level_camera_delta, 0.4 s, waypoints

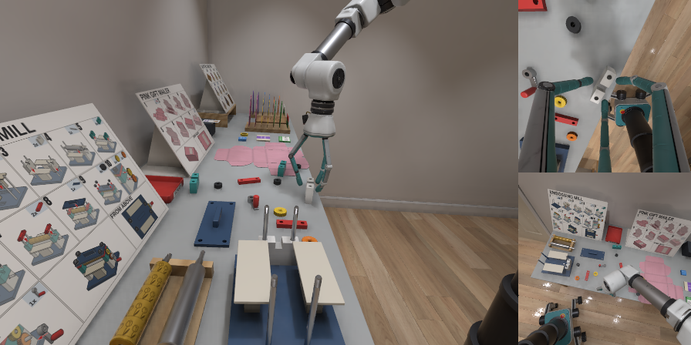R 169 315 698, 0 100 0, 98 0 -20, 52, tips 0 -33 200, 28 16 199, -28 16 199. Base. Camera 364, 2 38 92, 100 -5 0

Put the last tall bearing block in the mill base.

R501514500500500500501i500500500m500500500 B500500500
